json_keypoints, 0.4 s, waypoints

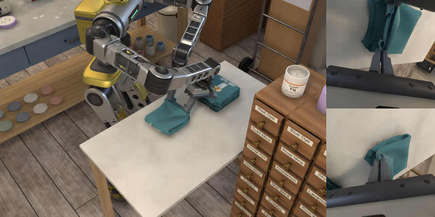R 392 -168 70, -35 -34 -87, -45 -76 47, 4. L 299 -115 69, -14 -47 -87, -45 -75 48, 4. Base. Camera 641 -1244 1139, -23 68 -70, 96 29 -2
{"right": {"points": [433.3, -127.3, 175.0, 397.1, -159.4, 64.5, 386.5, -177.2, 75.7]}, "left": {"points": [316.0, -59.6, 173.4, 293.3, -124.6, 74.4, 304.3, -106.2, 62.7]}, "base": [0.0, 0.0, 0.000]}

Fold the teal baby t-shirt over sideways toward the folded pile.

{"right": {"points": [435.0, -120.1, 148.9, 396.3, -157.3, 41.1, 387.4, -172.1, 51.3]}, "left": {"points": [320.4, -51.3, 145.3, 295.6, -120.4, 49.4, 307.2, -101.2, 36.1]}}
